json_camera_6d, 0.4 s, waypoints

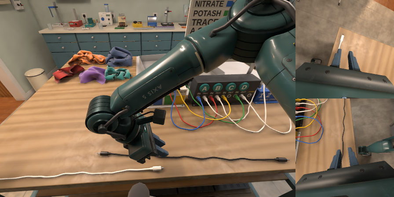R 41 145 379, 62 54 56, 18 60 -78, 22. L -524 169 355, -41 71 57, -15 -67 73, 22. Base. Camera 1299, 0 -78 -62
{"right": {"position": [0.041, 0.145, 0.379], "rotation": [0.761, -0.586, -0.277, 0.180, 0.602, -0.778], "gripper": 0.022}, "left": {"position": [-0.524, 0.169, 0.355], "rotation": [-0.900, -0.214, -0.380, -0.148, -0.670, 0.727], "gripper": 0.022}, "base": [0.000, 0.000, 0.000]}

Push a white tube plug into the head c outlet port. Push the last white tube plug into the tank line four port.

{"right": {"position": [0.023, 0.179, 0.383], "rotation": [0.766, -0.532, -0.361, 0.066, 0.624, -0.779], "gripper": 0.022}, "left": {"position": [-0.571, 0.202, 0.357], "rotation": [-0.869, -0.349, -0.352, -0.063, -0.627, 0.776], "gripper": 0.022}, "base": [0.000, 0.000, 0.000]}
